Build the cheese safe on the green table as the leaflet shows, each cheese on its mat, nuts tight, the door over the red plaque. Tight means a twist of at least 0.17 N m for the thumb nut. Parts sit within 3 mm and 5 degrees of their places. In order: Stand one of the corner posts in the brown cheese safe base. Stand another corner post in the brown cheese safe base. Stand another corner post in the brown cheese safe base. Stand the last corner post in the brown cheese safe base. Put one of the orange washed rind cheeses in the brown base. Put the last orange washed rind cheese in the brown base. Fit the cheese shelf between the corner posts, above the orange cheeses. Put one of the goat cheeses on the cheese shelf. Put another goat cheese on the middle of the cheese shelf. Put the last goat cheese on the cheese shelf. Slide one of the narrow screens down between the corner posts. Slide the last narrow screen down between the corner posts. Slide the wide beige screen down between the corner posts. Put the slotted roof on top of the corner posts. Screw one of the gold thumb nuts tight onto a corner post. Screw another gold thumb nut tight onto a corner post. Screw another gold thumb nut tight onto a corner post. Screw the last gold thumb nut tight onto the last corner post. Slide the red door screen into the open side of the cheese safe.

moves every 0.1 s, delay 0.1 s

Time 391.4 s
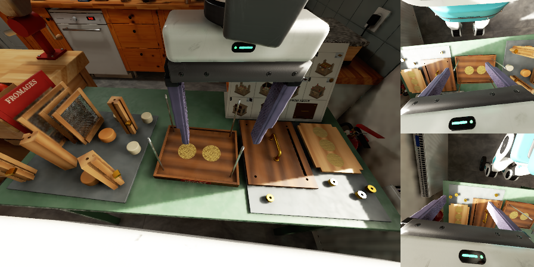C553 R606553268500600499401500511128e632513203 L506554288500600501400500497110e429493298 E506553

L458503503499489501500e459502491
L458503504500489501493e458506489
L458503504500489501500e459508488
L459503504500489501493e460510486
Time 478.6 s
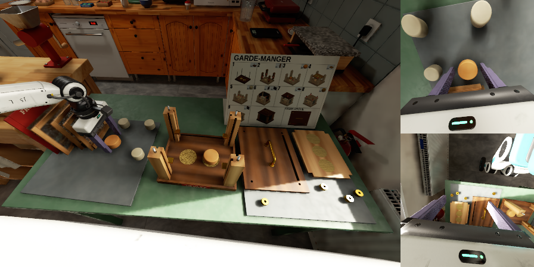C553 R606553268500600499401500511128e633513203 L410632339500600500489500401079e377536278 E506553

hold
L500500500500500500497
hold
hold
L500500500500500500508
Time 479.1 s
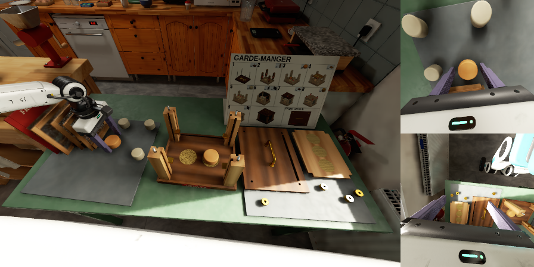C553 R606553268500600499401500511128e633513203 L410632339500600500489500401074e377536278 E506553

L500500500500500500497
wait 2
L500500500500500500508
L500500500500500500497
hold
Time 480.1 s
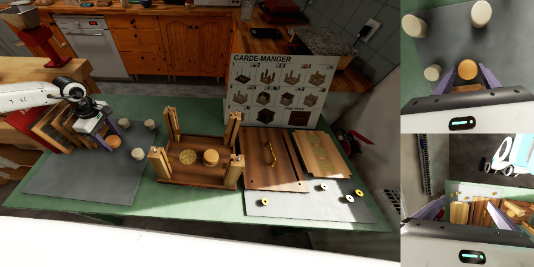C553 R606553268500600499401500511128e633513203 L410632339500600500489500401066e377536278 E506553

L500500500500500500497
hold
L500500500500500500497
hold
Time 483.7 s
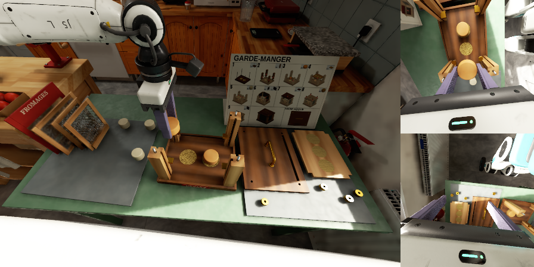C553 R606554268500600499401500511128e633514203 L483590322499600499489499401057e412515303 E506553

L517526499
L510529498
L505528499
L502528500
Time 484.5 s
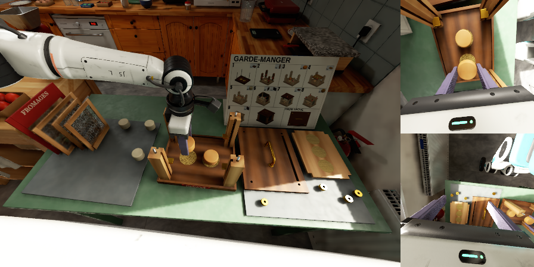C553 R606554268500600499401500511128e633514203 L490614321500600499489499401057e418528308 E506553

L501525500
L501524500
L500521500
L500515500
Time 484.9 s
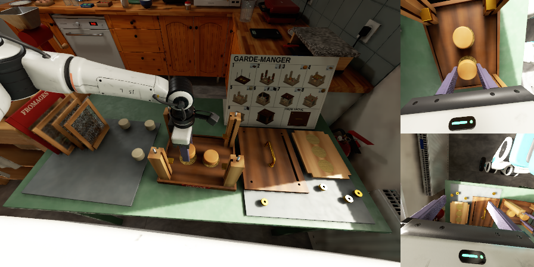C553 R606554268500600499401500511128e633514203 L490625321500600499489499401057e420534308 E506553

L500509499e502502501
L500504500e501499500
L500501500e500499500
hold
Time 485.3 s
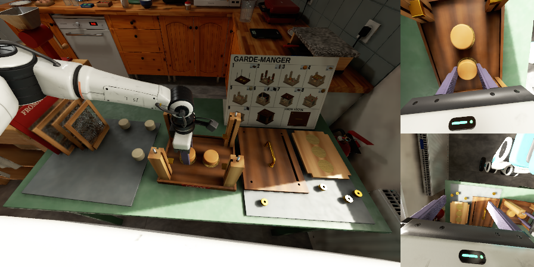C553 R606554268500600499401500511128e633514203 L490629321500600500489500401057e421535309 E506553

hold
hold
L499500500
L499502499
L499503499
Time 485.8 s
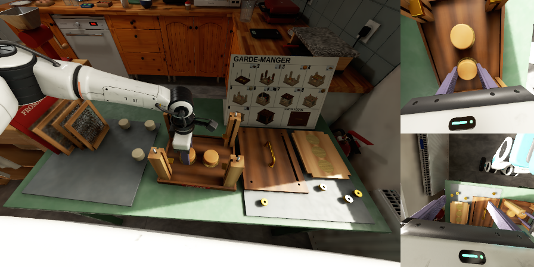C553 R606554268500600499401500511128e633514203 L490630321500600500489500401057e420535309 E506553

L499503499
L500502499
L500502499
hold
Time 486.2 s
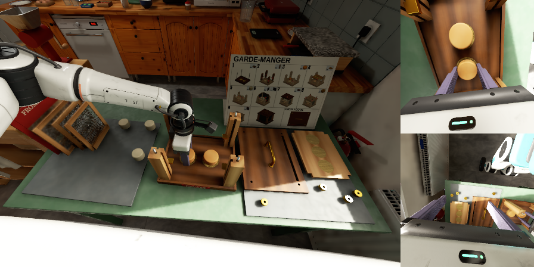C553 R606555268500600499401500511128e633514203 L489631321500600500489500401057e420535308 E506553

hold
hold
L500501500500500500519
hold
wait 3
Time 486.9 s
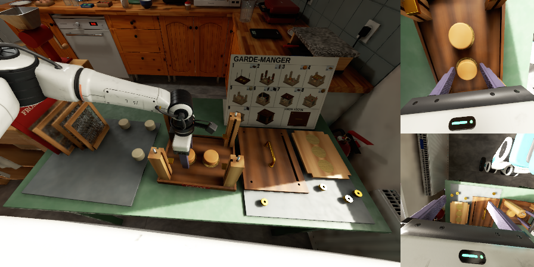C553 R606554268500600499401500511128e633514203 L489631321500600500489500401076e420535309 E506553

hold
L500496500
L500492500
L499486500
L499480501
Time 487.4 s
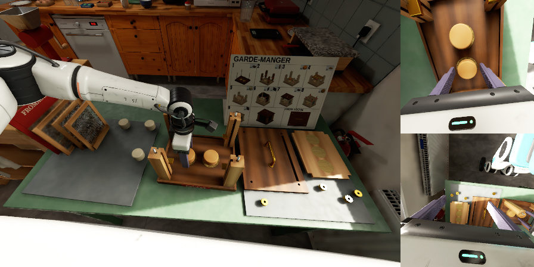C553 R606554268500600499401500511128e633514203 L489628321500600500489500401076e420534308 E506553

L500473501
L500466500
L500461499
L500458499
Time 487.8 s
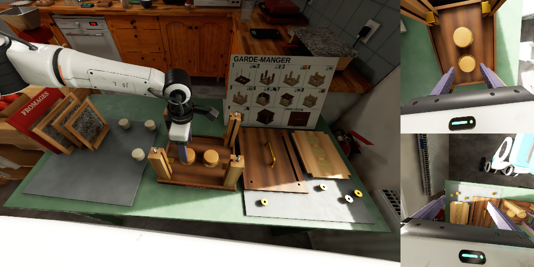C553 R606554268500600499401500511128e633514203 L489613321500600500489500401076e417526307 E506553

L500457499
L499457500e498476494
L499457502
L499457503499501500503
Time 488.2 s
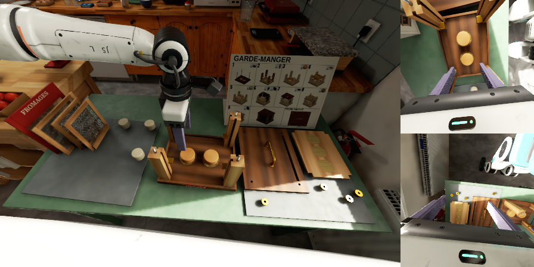C553 R606553268500600499401500511128e633514203 L489593321500600500489500401076e416516305 E506553

L495459508499503500500
L490463513500505500497
L484472522500508500497
L478481530500511500500
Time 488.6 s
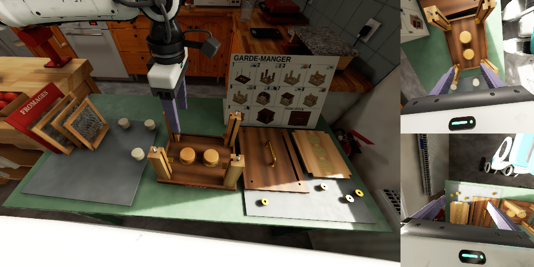C553 R606553268500600499401500511128e633514203 L485577327501600500481500402079e413511302 E506553

L475490533500512500500
L474497533500513500497
L473499533500514500500
L473498535500513500500
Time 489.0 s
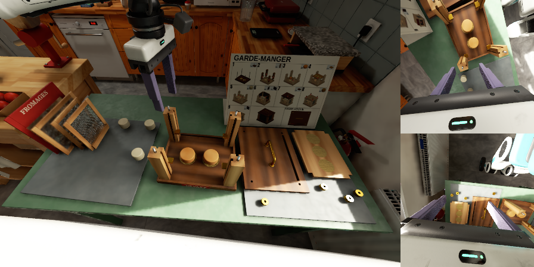C553 R606553268500600499401500511128e633514203 L473574341501600499462499408073e409513302 E506553

L473498534500513500508
L474499534501514500500e502501502
L473498535501514500497
L473498535501513500500
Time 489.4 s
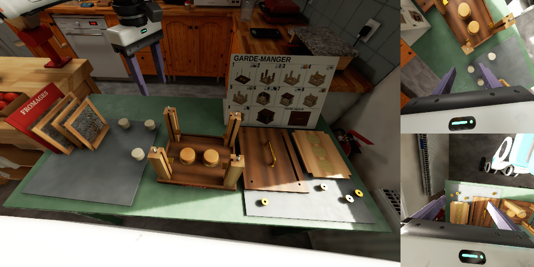C553 R606554268500600499401500511128e633514203 L461574357502600498444499417071e410515303 E506553

L474499533500512500500
L476498530501511500508
L482498524501510501497
L487498519501508501500
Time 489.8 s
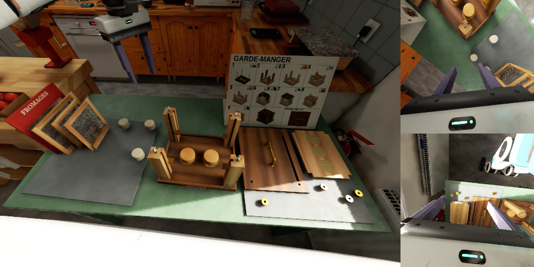C553 R606554268500600499401500511128e633514203 L451573369502600497431499428067e417517305 E506553

L492499513501505500500
L495499508501502500496
L497499504500501501497
L499500501
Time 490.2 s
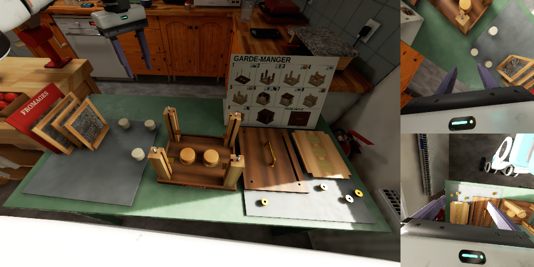C553 R606554268500600499401500511128e633514203 L449572373502600497427499432061e421517307 E506553

hold
L500500500501500500500
hold
hold
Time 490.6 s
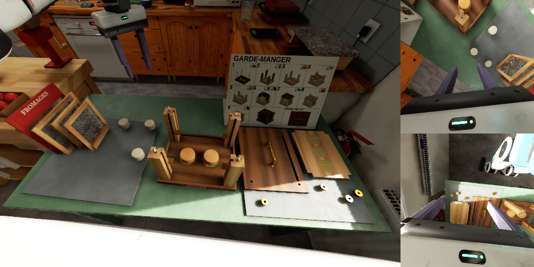C553 R606554268500600499401500511128e633514203 L448572373501600498427499432061e420517306 E506553

L500500500500500500503
hold
hold
L500500500500500500497
R499501502500501501500
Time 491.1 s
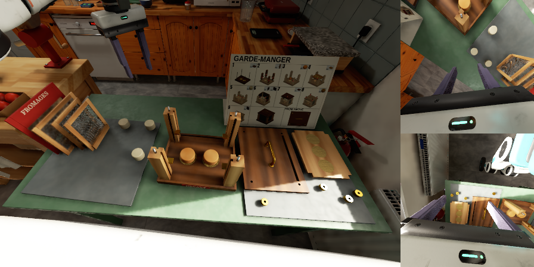C553 R606554268500600499401500511128e633514203 L448572373501600498427500432064e420517306 E506553

R499503505501502502500
R498505509502503504500e503510504
R496506513503505506500e505516508
R495507516503507507500e506519510
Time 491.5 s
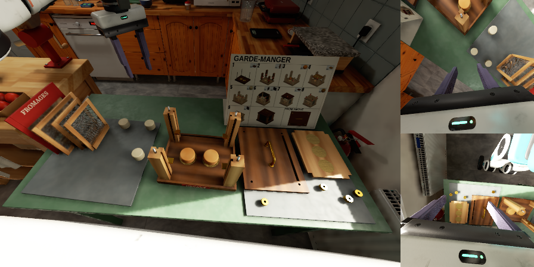C553 R605555271495600501401495514128e634517205 L448572373501600498427500432061e420517306 E506553

R493509520503508508500e507521513
R490511524503508510500e506524517 L500500500500500500503
R487511527503509511500e506526521
R484512530502510512500e504529525
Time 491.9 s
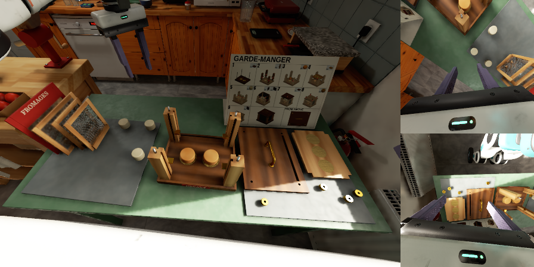C553 R602559280482598507405481526128e637528213 L448572373501600498427500432061e420517306 E506553

R479511535501510512500e503527530
R474512537500509512500e501527534 L500501500500500500497
R469510540500509512500e497525537
R464509541499509512500e493525542
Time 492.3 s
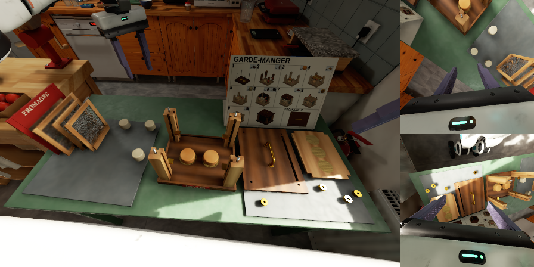C553 R592565296466593511415464539128e637541228 L449573374501600498427500432064e420517306 E506553

R458507541497508511500e489521545
R452506540496507510500e485516548
R447504539496506508500e481511549
R443503537496506506500e476507550
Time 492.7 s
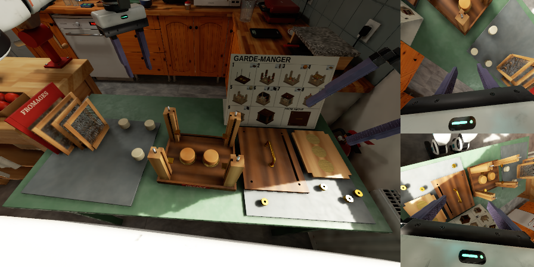C553 R573568314452587511427454551128e630548250 L449572374501600498427500432061e420517306 E506553

R439501534496506504500e472502550 L500499500500500500503
R436499529496505502500e468496549
R435498525496504500500e465491546
R435498520497504498500e463487542
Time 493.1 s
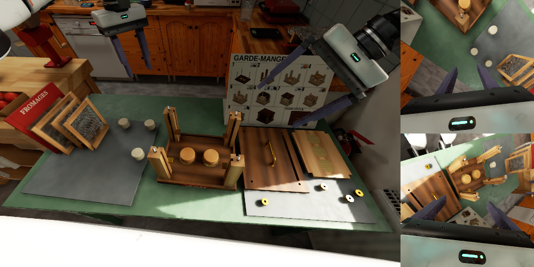C553 R546568328449586508433455560128e616547272 L449572373501600498427499432061e420517306 E506553

R437499515499504496500e462484537 L500501499500500500497
R439498512500504495500e461482532
R443499509501505495500e459480528
R447500506502505494500e460480523
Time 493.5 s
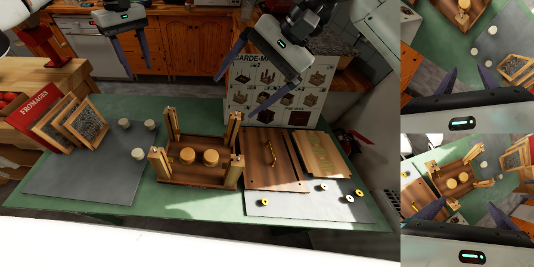C553 R518567335456590508434462565128e598538288 L449572373501600498427499432061e420516306 E506553

R453500504503504494500e462479518 Le500501500
R458501502504504494500e464480514
R463501501505504494500e468480510
R468502500505503495500e471483507
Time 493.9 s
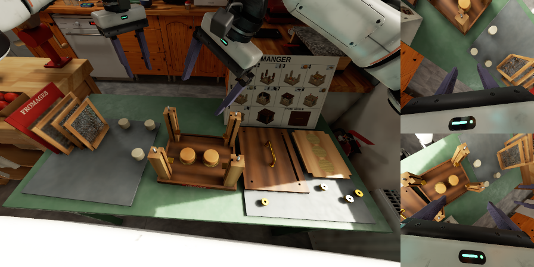C553 R498567336466593514435466568128e581529294 L449572373501600498427499432061e420516306 E506553

R473501501505503496500e474485505
R479502501504503496500e478488503
R483500500504502497500e482489502
R488501499503502498500e487493501
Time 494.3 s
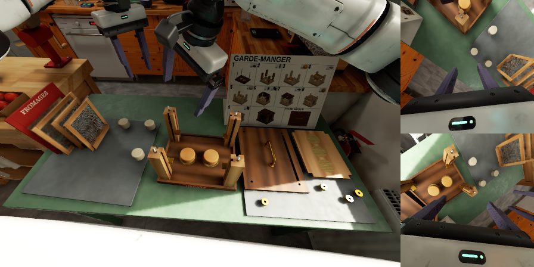C553 R487569337474594521435467569128e571524296 L449572373501600498427499432061e420517306 E506553

R492500500502501499500
R496501500501500499500
hold
hold
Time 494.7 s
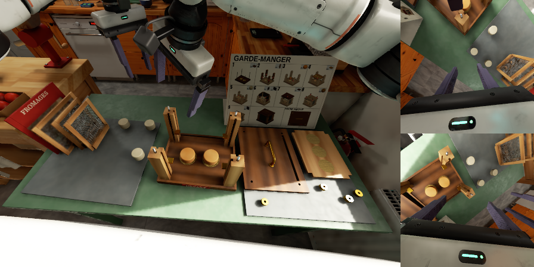C553 R484569336476594524436466569128e568523296 L449572373501600498427499432061e420517306 E506553

hold
B492500500
B479500500
B464500500
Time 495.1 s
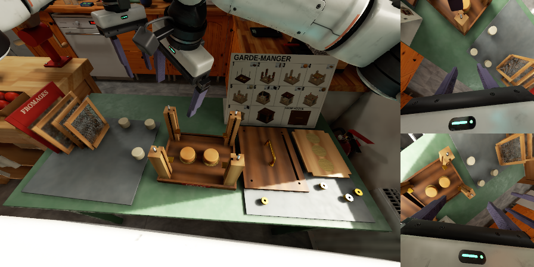C553 R484569336476594524436466569128e568522295 L449573373501600498427499432061e420517305 E506553

B452500500
B446500500
B446500500
B451500501
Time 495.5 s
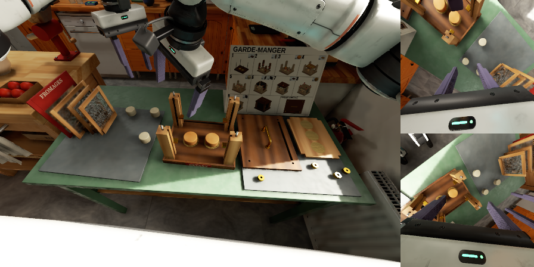C553 R484569336476594524436466568128e569523297 L449572373501600498427500432061e420517307 E506553

B461500501
B476500500
B492500499
B500500493
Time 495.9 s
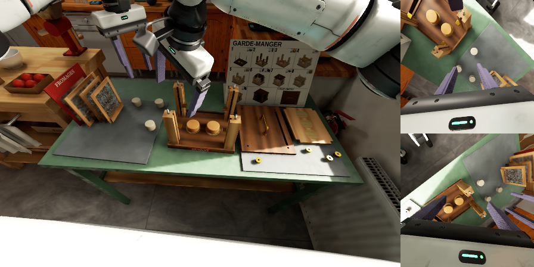C553 R484569337476594525436466568128e569523297 L449572374501600499427500432061e420517307 E506553

B502500483
B501500472
R501499499 L502499499 B500500462
B499500452
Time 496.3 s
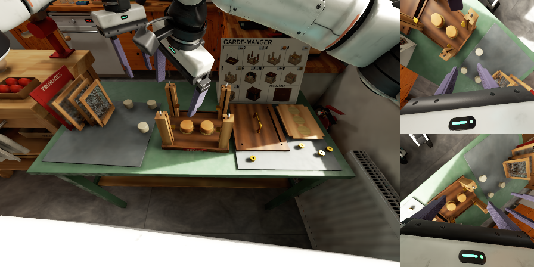C553 R484569337476594524435466568128e569523297 L449572373501600498427500432061e420517307 E506553

R501500501 L501500501 B499500444
B500500437
R501500499 L501499500500500500500 B500500431
R501500500 B500500426
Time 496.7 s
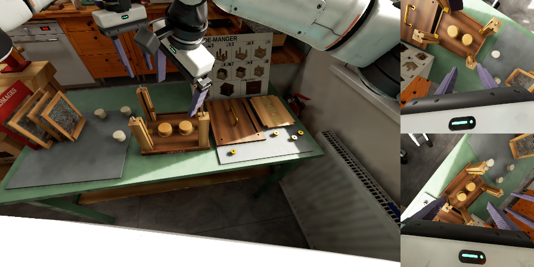C553 R484569337476594524436466568128e569523296 L449572374501600498427499432061e421517306 E506553

R501500500 B500500424
L501500500 B500500423
B500500423
B500500425
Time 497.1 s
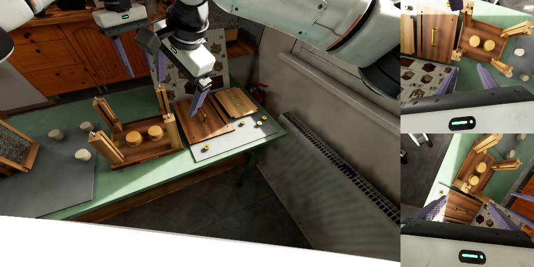C553 R484569337476594524436466569128e569523296 L449572374501600498427499432061e421517307 E506553

B500500429
B500500434
L499500500 B500500441
B500500449
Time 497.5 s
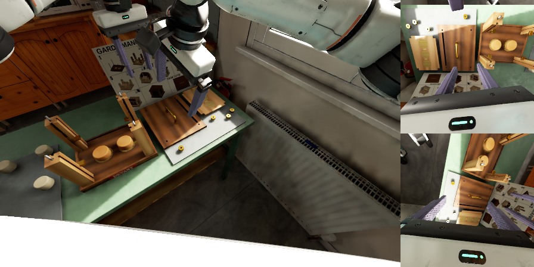C553 R484569337476594524436466568128e569523296 L449572374501600498427499432061e421517307 E506553

R499500500 L499500500 B500500458
B500500468
L498500499 B500500479
R499500500 B500500490
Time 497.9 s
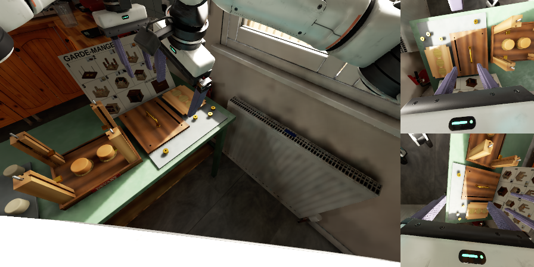C553 R484569337476594524436466568128e569523296 L449572373501600498427499432061e420517306 E506553

R498500500 L498500500 B504500498
B515500501
B529500501
R501502503 B541500500
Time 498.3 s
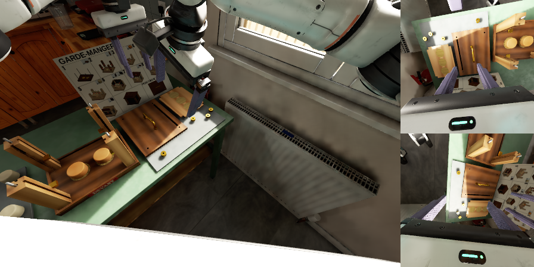C553 R484569337476594525436466568128e569523297 L449572374501600498427500432061e420517307 E506553

B551500500
B558500500
B561500500
B561500500
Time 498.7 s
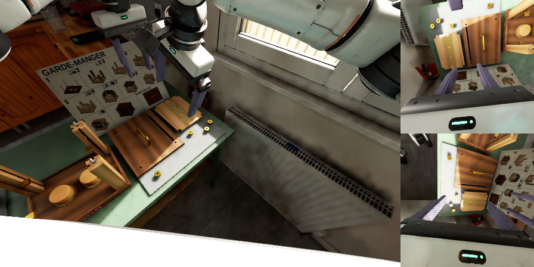C553 R484569337476594524436466568128e569523296 L449572373501600498427500432061e420517306 E506553

B558500500
B552500500
B543500500
B531500500
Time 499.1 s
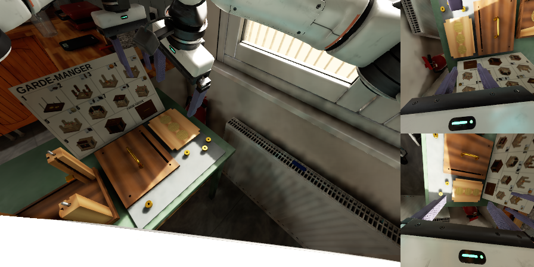C553 R484569336476594524436466569128e569523296 L449573373501600498427499432061e420517306 E506553

B518500500
B506500500
hold
hold
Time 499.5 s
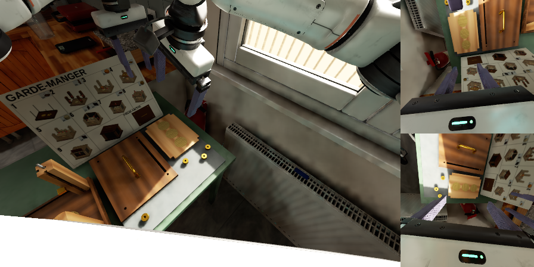C553 R484569337476594524436466569128e569523296 L449572373501600498427499432061e420517306 E506553

hold
hold
R500503500500500500497 L500503500
R500507499500500500489 L501506499
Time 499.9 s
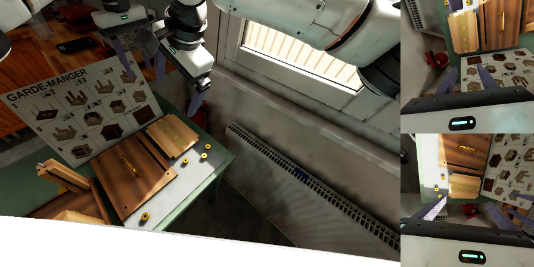C553 R484569336476594524435466568128e569523296 L449573373501600498427500432061e420517306 E506553

R500515500 L501512499
R500523500500500500485 L500518500
R500531499 L501525500
R500537499500500500485 L501531499
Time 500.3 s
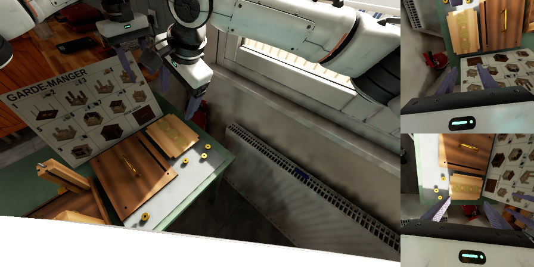C553 R484579336476594524435466569103e570528297 L449580373501600498427499432061e418521307 E506553

R501542499 L501536499
R501544498500500500490e505521500 L500539499e495510500
R500543498e503519499 L500539499e496517501
R500539499500500500495e501519499 L500537499
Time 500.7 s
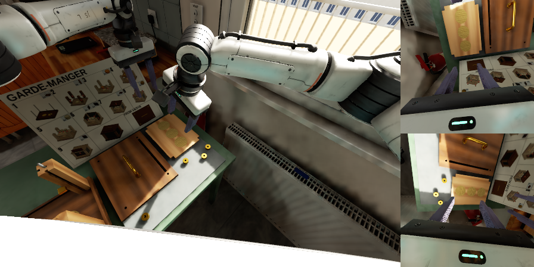C553 R484598336476594524435466568078e571538297 L449597373501600498427499432061e416527307 E506553

R500537500e499519499 L500536498
R499535501e499518498 L500533499
R499531500e499516498 L500531499
R499528499e499514498 L500529498
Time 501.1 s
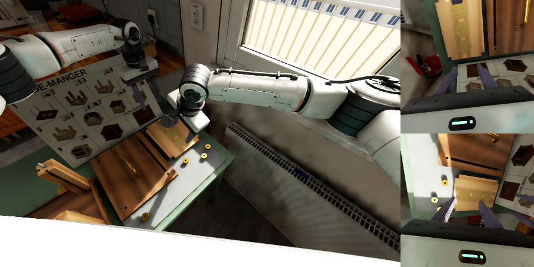C553 R484613336476594524435466569073e570546296 L449612372501600498427499432061e415535307 E506553

R501525499e500513498 L500527499
R501522499500500500503e501511498 L501525500
R501516500 L501523499
R501510500 L501518500
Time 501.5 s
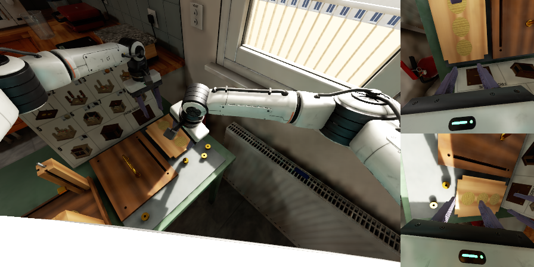C553 R484622335476594524436466569073e570550295 L449623372501600498427499432061e416540307 E506553

R500504500 L500513500
R500501500500500500496 L500508500
L499504500
hold
